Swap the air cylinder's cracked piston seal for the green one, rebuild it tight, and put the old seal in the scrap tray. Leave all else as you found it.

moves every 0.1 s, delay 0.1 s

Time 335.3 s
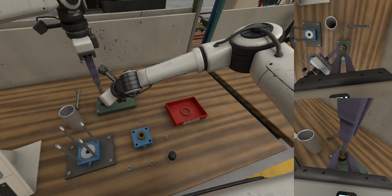C547 R446612343441572537553500585029e557536313 L448583344501600500453501588015e411518279

L500500500500492500500
L500501500500493500500
hold
hold
R500500500500500500500
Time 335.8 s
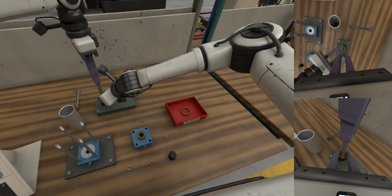C547 R446612343441572537553500585029e557536313 L448583344501600500443500582015e411517279

hold
hold
hold
R499501500500500500519
hold
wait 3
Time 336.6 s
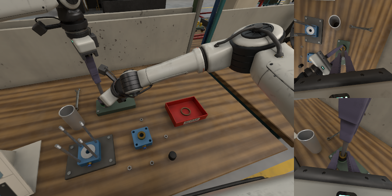C547 R446612343441572537553500585029e557536313 L448583344501600500443500582015e411517278

R500500501
L500500500500499500500
R503498499 L500498500
R507496496499501499500 L499494501
R514487492 L499487501
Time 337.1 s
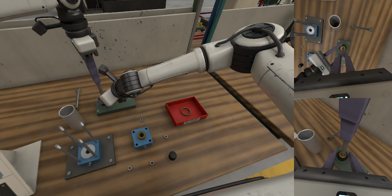C547 R447611343441572537554501584048e558536313 L448583344502600500442501582015e411517278

R520477487 L500481500
R523474487e524478496 L500474499
R522476490499500499505 L500469499500501501500
R526471496 L500463494500508500500
R533464504498500497500 L501457486501517500500
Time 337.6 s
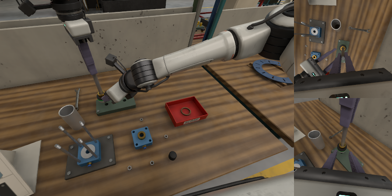C547 R458599337442573536554501584048e569526311 L448570343501600499444501583015e413513278

R540459508497500496500 L500452473501530500500e487477483
R543456510497499496496 L499451461500541500500e482477479
R546455512497499495500 L499451456500546500500e480481478
R547456512497500495500 L500452455499549500500e485478475
R552463513497500495500 L500459455499550500500e488472470
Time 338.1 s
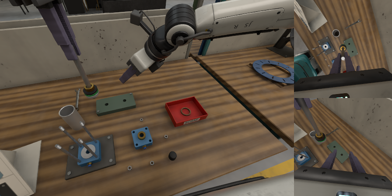C547 R481576343447578533554501584050e589512302 L448545326501600500510500599015e406502269

R557472514496500495500 L499467454499551500500e487474467
R558485515496500495500 L499479454499551500500e483486472
R558497515497500494500 L499489455499550500500e480494474
R557501514497500494500 L498496456499550500500e480499477
R554500513496500495500 L498499458499548500500e480505482
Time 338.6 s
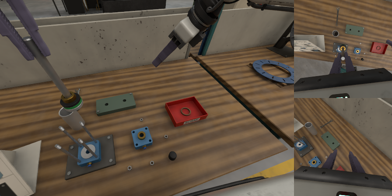C547 R512566350455585528554501584050e607514291 L448533300500600499588501547015e397492253

R541500510497500496500 L498505466499539500500e482510489
R527501507498500497500 L499513475499528500500e485512494
R514501505 L500525486499516500500e487513498
L501535495e489514501
R500501500500501499500 L501540498499501500500e490516502
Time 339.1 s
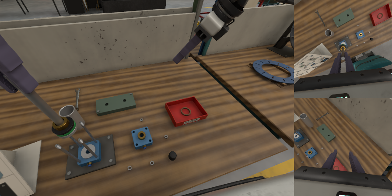C547 R528566354458588524554502584050e614517287 L448542286499600500600501494015e388497247

L500542498e491517503
L500541499e492515503
L501538500e494513504
L502529500e496511504
L501520499e498507503
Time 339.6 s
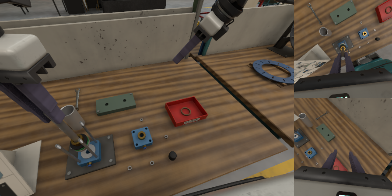C547 R528566354459588525554501584050e613517287 L449565286499600499600501494015e383506248

L500511499
L500504500
L500501500
R501500500 L500499500
hold
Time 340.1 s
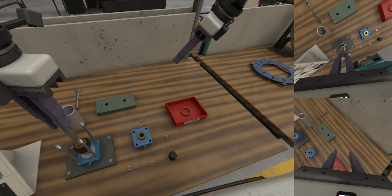C547 R528566354459588525554501584050e613517287 L449570286499600499600501494015e382509249

hold
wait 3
L501497499
hold
L501498499
hold
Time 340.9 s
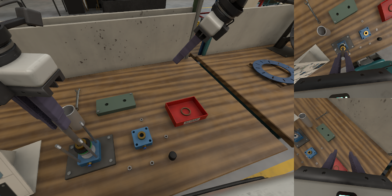C547 R528566354459588525554501584050e613517287 L449570285499600499600501494015e382509249

hold
L499501500
L499503500
L499505500
L499505500
L499504500
